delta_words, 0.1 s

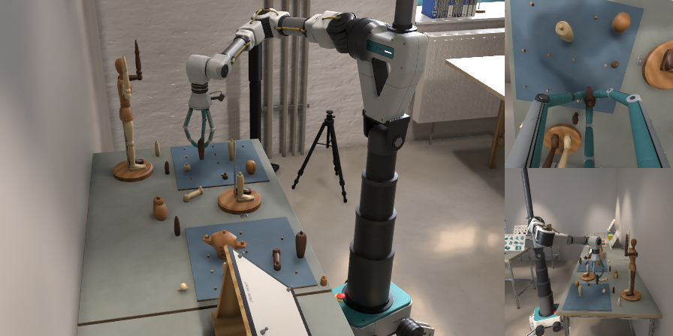R -191 931 1948, -2 100 -1, -15 -2 -99, 19, tips 0 -13 198, 14 9 199, -15 10 199. Base. Camera 1050, 0 47 88, 100 0 0

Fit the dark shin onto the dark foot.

R right 40 up 7 near 52 tipaway 0 close 14t500513496i478490491m522488491 B500500500
